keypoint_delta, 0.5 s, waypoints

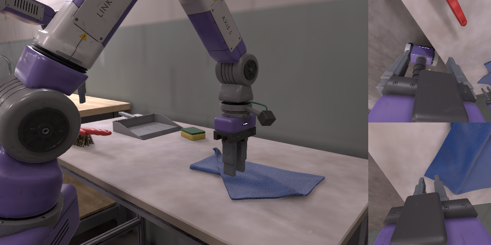R 113 252 644, 0 100 0, 71 0 70, 25. L -366 124 903, 0 100 0, 100 0 2, 94. Camera 323, 0 22 98, 100 1 0

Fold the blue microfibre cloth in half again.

R502534482498500499499500498 L500500501
